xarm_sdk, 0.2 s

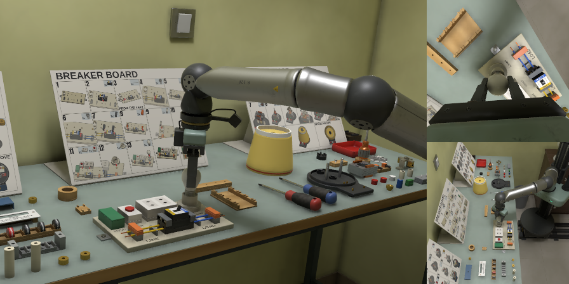R 701 -47 84, 0 0 -100, -9 100 0, 43. Camera 601 1122 500, 5 -96 -27, -99 -7 9
arm.set_servo_cartesian([700.6, -47.2, 84.2, 180.0, -0.2, -174.7])
arm.set_gripper_position(331)

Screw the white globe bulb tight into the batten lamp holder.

arm.set_servo_cartesian([700.7, -46.9, 84.3, 180.0, -0.2, -182.1])
arm.set_gripper_position(301)
